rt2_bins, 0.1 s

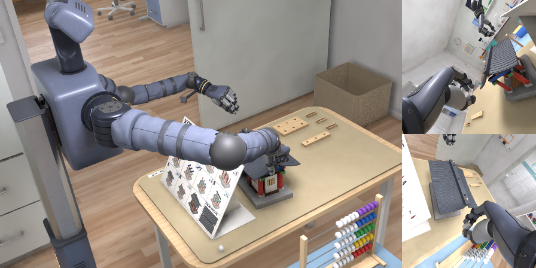R 562 -248 253, 0 -1 -100, 79 61 0, 11, tips 15 33 124, 24 58 125, 7 58 125, -10 42 58, -21 41 52. L 675 173 248, 45 -45 -77, -10 83 -55, 16, tips 15 -31 125, 24 -62 125, 6 -62 125, -10 -41 66, -22 -39 60. Base. Camera -219 -1291 1263, 38 75 -55, 86 -50 -9

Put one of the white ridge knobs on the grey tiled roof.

0 136 136 134 128 128 122 255 128 128 128 128 128 128 128 128 128 128 128 128 128 128 128 128 128 128 128 128 128 212 128 128 128 128 128 128 128 128 128 128 128 128 128 128 128 128 128 128
